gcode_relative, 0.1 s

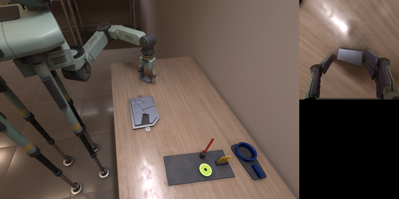R 605 -105 25, 0 0 -100, -38 92 0, 82. Base. Camera 181 -772 650, 38 57 -72, 84 -54 2

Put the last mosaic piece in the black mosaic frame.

G91 G1 X0.0 Y0.0 Z0.0 A0.0 B0.0 C0.0 S59.5
